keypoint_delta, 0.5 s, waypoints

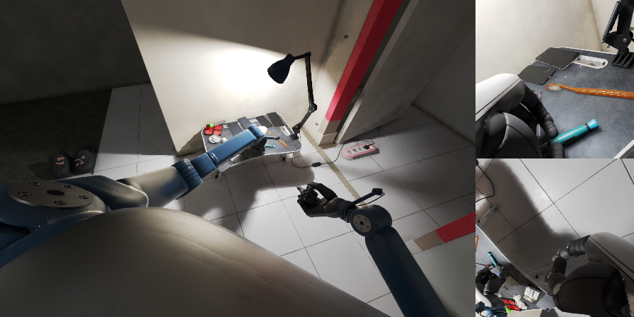R 262 656 441, -56 -3 83, -2 100 3, 0, tips 46 111 135, 41 156 173, 7 57 91, -14 54 83, -31 53 78. L 161 869 837, 20 98 7, -11 9 -99, 0, tips 25 -51 154, 26 -80 157, 9 -64 89, -14 -61 80, -32 -60 72. Camera 1116, 0 76 65, 100 0 0

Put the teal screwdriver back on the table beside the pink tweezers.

R500500501500499498500499498t500501500i500500500m500500500r500500500l500500500 L499502500501501501502500501t501496498i501505498m500500500r500500499l500500500
